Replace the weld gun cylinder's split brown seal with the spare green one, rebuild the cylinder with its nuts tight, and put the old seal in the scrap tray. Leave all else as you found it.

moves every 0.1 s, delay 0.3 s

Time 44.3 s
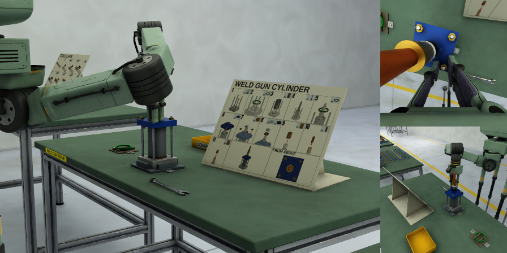C510 R474562653503599514576507435019e476527558

R499501498502556509500
R499502498502557509500
R499501498502556508500e491483494
R498502498502556508500e496495496
R498502498502556508500
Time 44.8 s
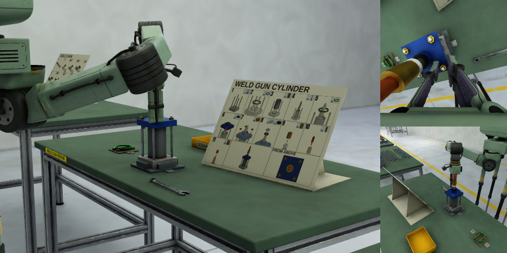C510 R475562652503599514512514402019e473520555

R498501498502557509500e491485495
R498501499502553508500
R498501500501533505500
R498500502501514502500
R498500503
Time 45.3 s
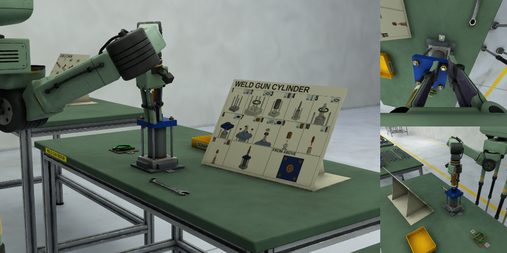C510 R474562651503599514420511441019e468512552

hold
R500501501500499500491
hold
hold
hold
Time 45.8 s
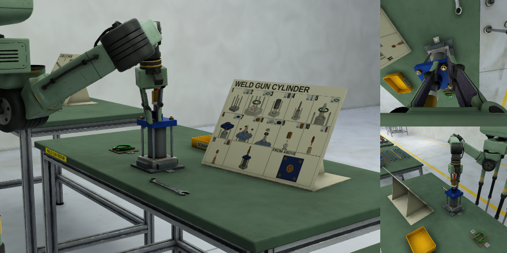C510 R473562651503599515406508468019e466508552

hold
hold
R501501500500496500496
R502501501500477497500
R502501501499456493500
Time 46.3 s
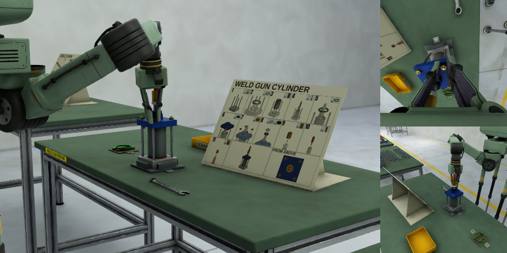C510 R473562651503599514406507467013e466508552

R502500502499445491500e514527504
R502500502498442491500
R502500503499442492500
R501500503499442492500
R500500503499443491500
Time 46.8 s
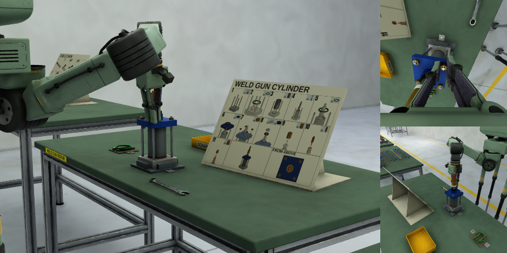C510 R474562651503599514435513425013e470515553

R500500503499443491500
R499501503499443491500
R499501502499447492510e503507504
R499501501499467495506e499496500
R500501500499488498500
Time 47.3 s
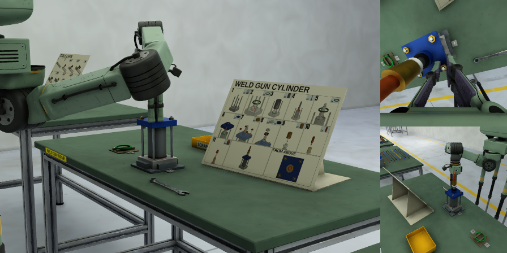C510 R474562653503599514534513407013e475526557

R500501500500498500500
R500500500501504501500
R501500499501523503500
R501500498501544506500
R501501498501555508500
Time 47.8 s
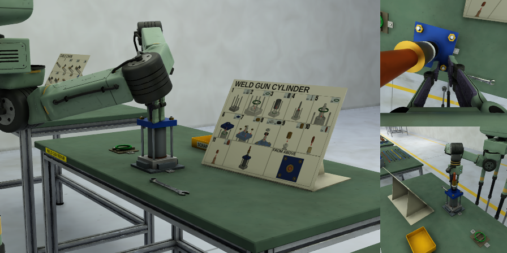C510 R474562653503599514576507436019e476527558

R500501498502557509500
R500501498502557509500
R499501497502558508500e493489495
R498501498502557508500e497497497
R498501498502557508500e499501497
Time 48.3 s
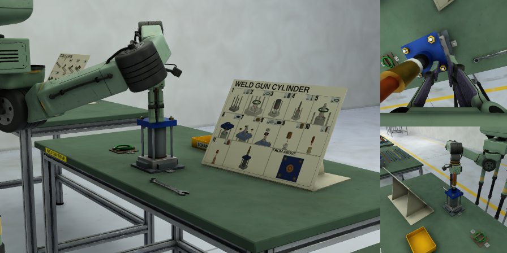C510 R475562652503599514513514402019e472519555

R498501498502558509500e498498498
R498501498501553508491
R498500500501534505500
hold
R500500502
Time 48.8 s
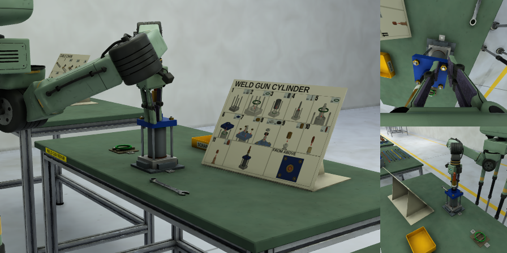C510 R474562651503599515420511441019e470515553

hold
hold
R500500502500496500496
R501500502500477497500e507513503
R502500503500456494500
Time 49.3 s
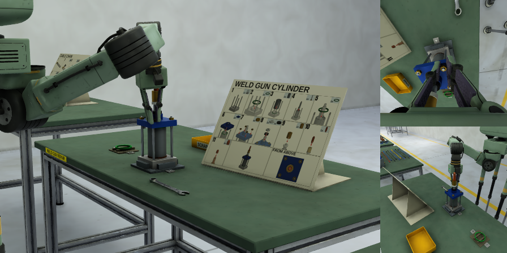C510 R473562650503599514406508467013e468512552

R502500503499445492500
R501499504499442491500
R501499504499441491500e511523508
R500500504499441492500e511525509
R499500503499441492500e510524509
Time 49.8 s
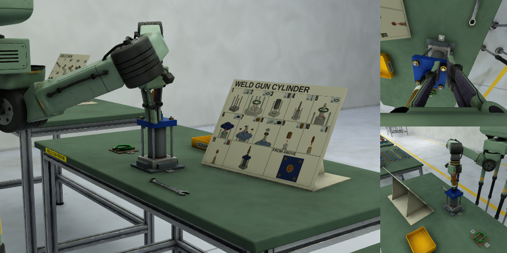C510 R474562651503599514434512425013e472518554

R499500503499441492500e507516508
R498500503498441491500e502502503
R498500502499447492510
R498500501499466495506
R500500500500486498500
